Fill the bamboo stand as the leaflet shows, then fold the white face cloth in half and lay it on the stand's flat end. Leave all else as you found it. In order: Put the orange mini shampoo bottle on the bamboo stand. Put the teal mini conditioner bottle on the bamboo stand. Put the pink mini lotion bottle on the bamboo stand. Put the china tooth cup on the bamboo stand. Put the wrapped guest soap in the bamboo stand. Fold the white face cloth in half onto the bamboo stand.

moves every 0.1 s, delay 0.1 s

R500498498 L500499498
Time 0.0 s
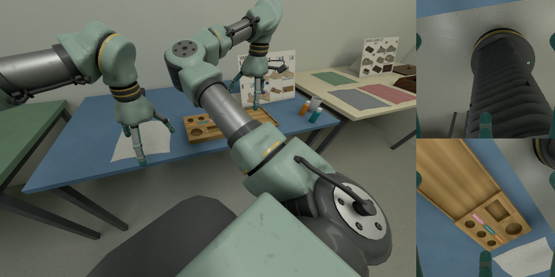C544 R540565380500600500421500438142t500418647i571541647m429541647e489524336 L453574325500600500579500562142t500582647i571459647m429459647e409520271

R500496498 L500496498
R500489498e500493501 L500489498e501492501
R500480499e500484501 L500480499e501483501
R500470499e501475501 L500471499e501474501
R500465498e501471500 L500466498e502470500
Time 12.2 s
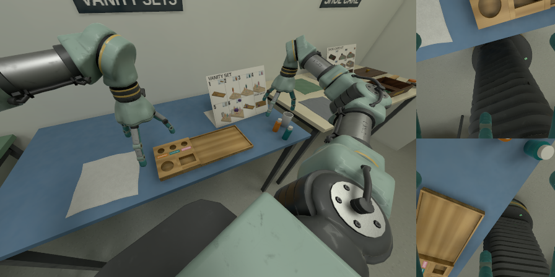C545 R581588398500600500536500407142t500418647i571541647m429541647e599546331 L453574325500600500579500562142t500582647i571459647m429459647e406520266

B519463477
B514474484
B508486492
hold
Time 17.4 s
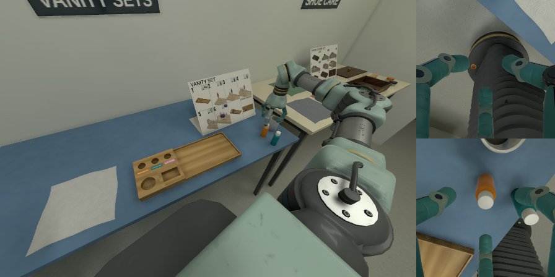C544 R580608399500600500541500409074t500455647i539523646m461523646e604550332 L389588250500600500492500600043t500530647i525485647m474485647e366538184

hold
hold
R499505498t500505500i496498500m504498500
R499514498500500501500
R499527498t500505500i496498500m504498500
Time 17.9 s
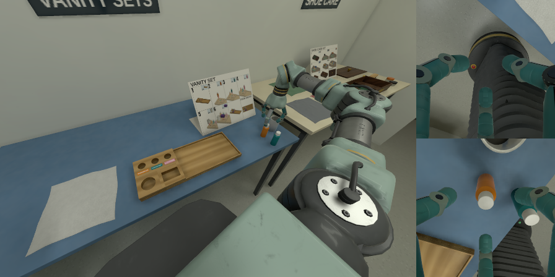C544 R580609399500600500541500409071t500457647i538522646m462522646e604550332 L389588250500600500492500600043t500530647i525485647m474485647e366538184

R500535498t500505500i496498500m504498500
R500535499t500505500i496498500m504498500
R500528499t500505500i496497500m504497500
R500516499500500500500t500505500i496497500m504497500
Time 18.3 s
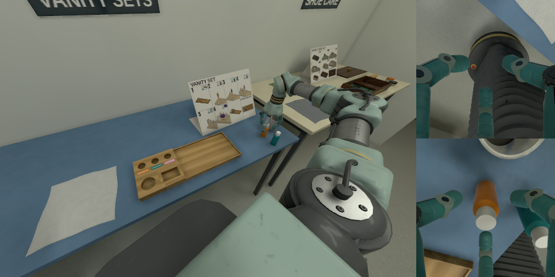C544 R580620399500600500541500409060t500463647i533520647m467520647e604551333 L389588250500600500492500600043t500530647i525485647m474485647e366538184

Rt500505500i496497500m504497500
Rt500505500i496498500m504498500
Rt500505500i496498500m504498500
Rt500505500i496498500m504498500
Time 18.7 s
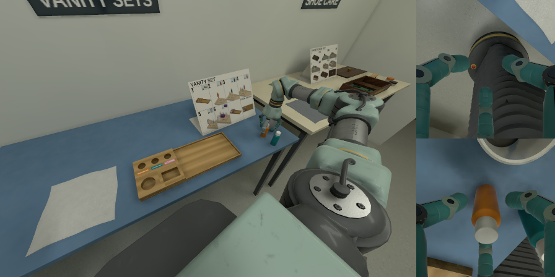C544 R580623399500600500541500409049t500469647i529516646m471516646e603552333 L389588250500600500492500600043t500530647i525485647m474485647e366538184

Rt500505500i496498500m504498500
Rt500505500i496498500m504498500
Rt500505500i496498500m504498500
Rt500505500i496498500m504498500
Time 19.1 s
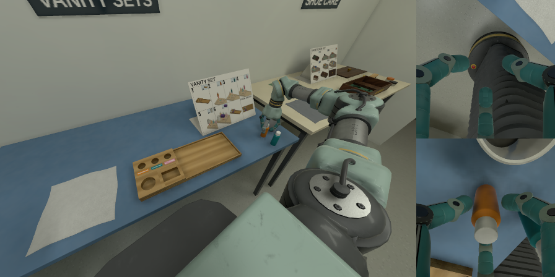C544 R580623399500600500541500409038t500475647i525514646m475514646e603552333 L389588250500600500492500600043t500530647i525485647m474485647e366538184

Rt500505500i496498500m504498500
Rt500505500i496498500m504498500
Rt500505500i496498500m504498500
Rt500501500i500499500m500499500
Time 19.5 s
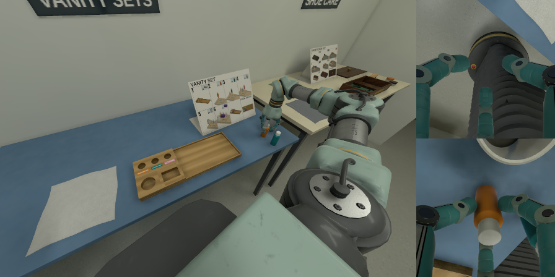C544 R580623399500600500541500409029t500481647i521512647m479512647e603552333 L389588250500600500492500600043t500530647i525485647m474485647e366538184

Rt500508496i490494495m510494495
Rt500516492i480488489m520488489
Rt500522488i474485483m527484483
Ri475485484m526485484
Rt500520489i475486485
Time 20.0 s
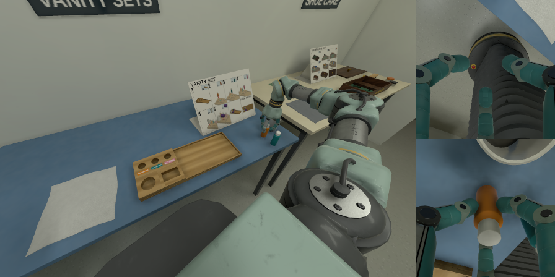C544 R580623399500600500541500409025t500482646i519511646m481511646e603552333 L389588250500600500492500600043t500530647i525485647m474485647e366538184

R499494498
R499488498500498500500
R497477498500494500500
R492463496500489500500
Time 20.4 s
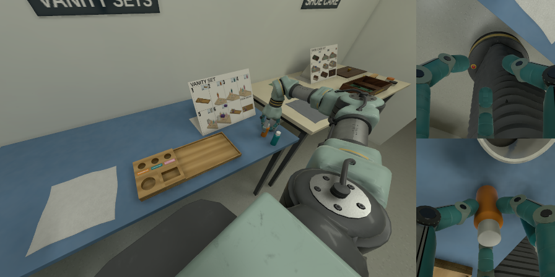C544 R580622399500600500541500409025t500483646i519511646m481511646e603552333 L389588250500600500492500600043t500530647i525485647m474485647e366538184

R480458491500486500500
R463463485500483500500
R448475479500482500500
R439487476500482500500
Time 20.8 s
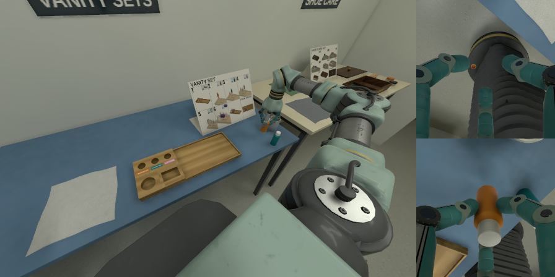C544 R575611397500600500554500416025t500483646i519511646m481511646e604550332 L389588250500600500492500600043t500530647i525485647m474485647e366538184

R435494475500483500500
R435498475500483500500
R435499474500483500500
R435500474500483500500e474498520 Le500499501
